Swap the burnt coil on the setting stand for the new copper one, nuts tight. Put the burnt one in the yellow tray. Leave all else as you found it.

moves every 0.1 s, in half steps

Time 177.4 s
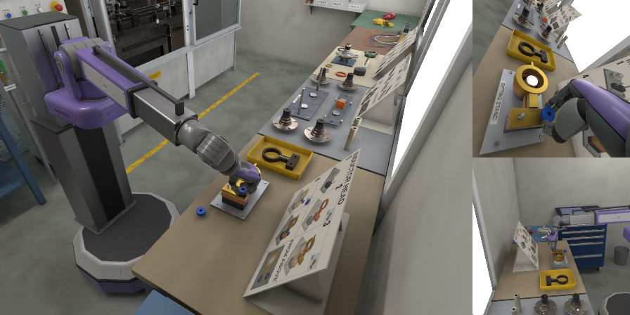C539 R511662410498600500593501537020t514529621i524566623m506564623r492528569l484530559e471610411

R496498501498624498500r500499496l500501498
R496498501496620497500
R497498504496618497500
R499496504496618497500r500501498
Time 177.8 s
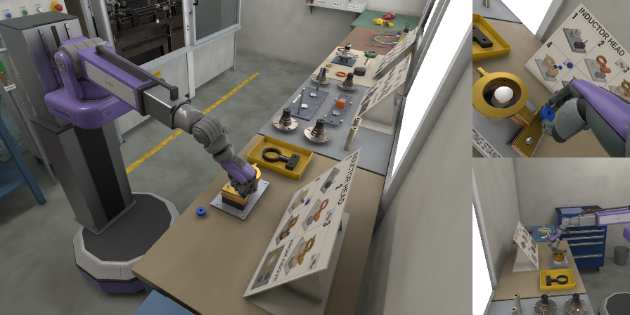C539 R511662410499600501590501457020t514530621i524566623m506565623r492528566l483531557e464609431

R500498502498614500500
R500498502498618500500
R500498502496622499500t505517494i498490497r500501497
R500496502496626501500
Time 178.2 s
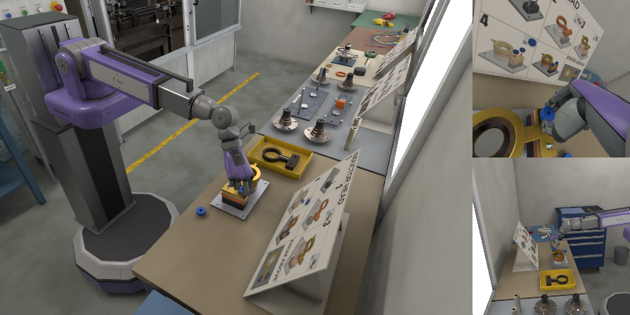C539 R511662410500600501532501405020t514530621i524566623m506565623r492529564l483531557e474609445

R500496500498626502500
R500496500498624502500
R500496498498626502500
R500496498498626502500
